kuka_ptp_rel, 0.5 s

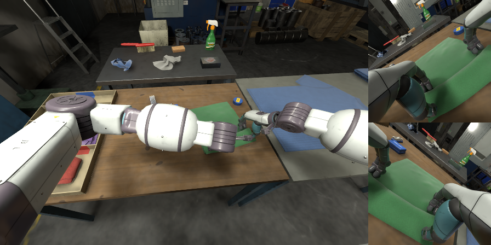R joints 55 79 -53 123 45 -46 41, 590 -367 828, 0 0 -100, 97 23 0, 47, tips 22 25 153, 30 92 155, 6 92 155. L joints 97 13 -99 117 33 -99 109, 544 -157 831, 0 -1 -100, -100 -10 0, 41, tips 22 -27 153, 29 -88 154, 6 -90 154. Torso joints 454. Base. Head -6 50. Camera 205 -7 1406, 63 -6 -77, -10 -100 0

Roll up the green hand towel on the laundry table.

R: PTP_REL {A1 -0.48, A2 0.73, A3 0.03, A4 0.91, A5 -0.54, A6 0.22, A7 0.85}
R: GRIP(42.5)
R: SET_thumb({thumb_x -0.2, thumb_y 1.7, thumb_z -0.4})
R: SET_index({index_x 0.0, index_y -1.2, index_z -0.5})
R: SET_middle({middle_x 0.0, middle_y -2.4, middle_z -0.1})
L: PTP_REL {A1 -0.33, A2 -0.32, A3 -0.13, A4 0.47, A5 -0.26, A6 -0.67, A7 0.51}
L: GRIP(42.2)
L: SET_thumb({thumb_x -0.1, thumb_y -2.8, thumb_z 0.0})
L: SET_index({index_x 0.0, index_y 2.4, index_z 0.0})
L: SET_middle({middle_x 0.1, middle_y 1.1, middle_z -0.1})
